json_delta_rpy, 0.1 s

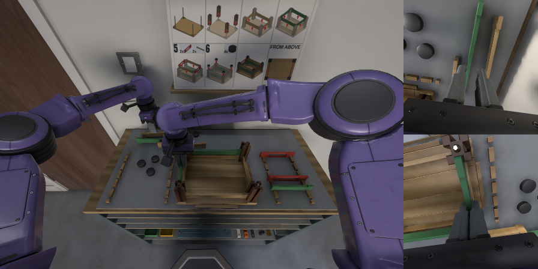R 428 68 137, 0 0 -100, 2 100 0, 7. L 629 215 111, 0 0 -100, 100 -2 0, 20. Base. Camera 130 -1 591, 69 -1 -72, -1 -100 0

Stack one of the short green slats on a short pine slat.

{"right": {"position": {"x": 0.1, "y": 0.0, "z": -8.6}, "grip": 0.00}}
